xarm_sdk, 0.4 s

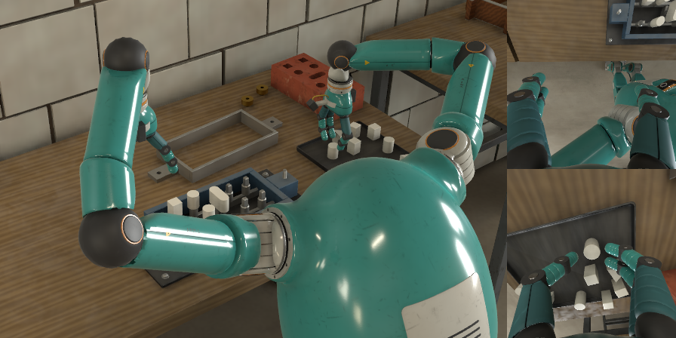R 490 -289 906, 1 0 -100, 99 -11 1, 39, tips 0 -29 145, 12 28 147, -12 28 147. L 244 366 1184, 0 0 -100, 0 -100 0, 126, tips 0 75 145, 12 -74 147, -12 -74 147. Base. Camera -869 859 2059, 68 -45 -58, -54 -84 2
right.set_servo_cartesian([489.8, -288.8, 906.3, 179.7, 0.0, 83.6])
right.set_gripper_position(265)
right.move_thumb(0.0, -28.7, 145.3)
right.move_index(11.5, 27.7, 147.1)
right.move_middle(-11.5, 27.8, 146.7)
left.set_servo_cartesian([243.8, 365.6, 1184.4, 179.9, 0.0, 0.0])
left.set_gripper_position(850)
left.move_thumb(0.0, 75.1, 145.4)
left.move_index(11.5, -74.1, 146.5)
left.move_middle(-11.5, -74.1, 146.5)
base.move(0.0, 0.0, 0.0)

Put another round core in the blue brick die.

right.set_servo_cartesian([489.3, -288.9, 886.4, 179.6, 0.0, 83.6])
right.set_gripper_position(267)
right.move_thumb(0.0, -29.2, 145.3)
right.move_index(11.5, 27.8, 147.1)
right.move_middle(-11.5, 28.0, 146.6)
left.set_servo_cartesian([243.9, 365.5, 1184.5, 179.9, 0.0, 0.0])
base.move(-0.1, -0.2, 0.0)
